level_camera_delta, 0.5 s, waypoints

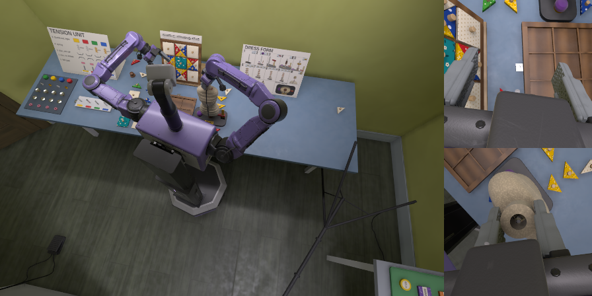R -87 974 738, -26 94 22, 64 0 77, 37. L -357 1083 959, 66 71 -25, -35 0 -94, 89. Base. Camera 1331, -1 93 36, 100 1 0

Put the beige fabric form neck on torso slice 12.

R500512500500500500463 L500500500
